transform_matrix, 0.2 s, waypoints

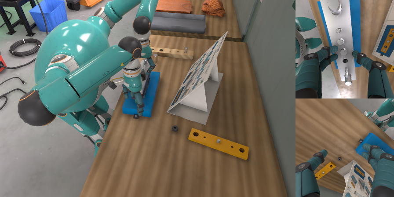R 380 -298 213, 0 0 -100, -61 79 0, 86, tips 0 -52 145, 12 51 147, -12 51 147. L 349 -29 156, -1 0 -100, 98 -18 -1, 34, tips 0 27 146, 12 -24 146, -12 -24 146. Base. Camera 546 -815 784, -15 69 -71, 98 21 -1
right matrix: -0.792 -0.610 0.003 0.380 -0.610 0.792 -0.001 -0.298 -0.002 -0.003 -1.000 0.213; gripper: 0.086; thumb: 0.000 -0.052 0.145; index: 0.012 0.051 0.147; middle: -0.012 0.051 0.147
left matrix: 0.178 0.984 -0.014 0.349 0.984 -0.178 0.002 -0.029 0.000 -0.014 -1.000 0.156; gripper: 0.034; thumb: 0.000 0.027 0.146; index: 0.012 -0.024 0.146; middle: -0.012 -0.024 0.146
base: 0.000 0.000 0.000

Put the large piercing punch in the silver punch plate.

right matrix: -0.792 -0.610 0.004 0.379 -0.610 0.792 -0.001 -0.298 -0.003 -0.003 -1.000 0.214; gripper: 0.087
left matrix: 0.177 0.984 -0.014 0.349 0.984 -0.177 0.001 -0.027 -0.001 -0.014 -1.000 0.167; gripper: 0.029; thumb: 0.000 0.024 0.146; index: 0.012 -0.022 0.146; middle: -0.012 -0.022 0.146
